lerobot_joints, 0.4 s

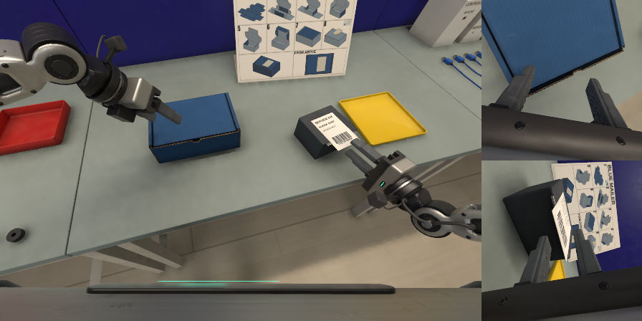R joints 56 75 -118 107 -93 -51 69, 417 -287 79, 89 45 -12, 11 5 99, 30. L joints 68 62 -74 117 76 -63 38, 447 178 160, 30 -36 -88, -33 -91 25, 66. Torso joints 484. Base. Head 0 57. Camera 110 0 504, 54 0 -84, 0 -100 0
{"right_j1.pos": 56.4, "right_j2.pos": 75.4, "right_j3.pos": -118.5, "right_j4.pos": 107.1, "right_j5.pos": -93.2, "right_j6.pos": -50.5, "right_j7.pos": 68.8, "right_grip.pos": 27, "left_j1.pos": 67.5, "left_j2.pos": 61.5, "left_j3.pos": -74.1, "left_j4.pos": 117.3, "left_j5.pos": 76.4, "left_j6.pos": -63.2, "left_j7.pos": 37.9, "left_grip.pos": 60, "t1.pos": 484.4, "forward.pos": 0.0, "left.pos": 0.0, "turn_left.pos": 0.0, "pan.pos": 0.1, "tilt.pos": 57.3}

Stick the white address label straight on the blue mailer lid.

{"right_j1.pos": 56.7, "right_j2.pos": 72.9, "right_j3.pos": -117.2, "right_j4.pos": 105.6, "right_j5.pos": -91.0, "right_j6.pos": -49.2, "right_j7.pos": 67.9, "right_grip.pos": 27, "left_j1.pos": 67.5, "left_j2.pos": 61.5, "left_j3.pos": -74.1, "left_j4.pos": 117.3, "left_j5.pos": 76.4, "left_j6.pos": -63.2, "left_j7.pos": 37.9, "left_grip.pos": 60, "t1.pos": 484.5, "forward.pos": 0.0, "left.pos": -0.1, "turn_left.pos": 0.0, "pan.pos": 0.1, "tilt.pos": 57.3}
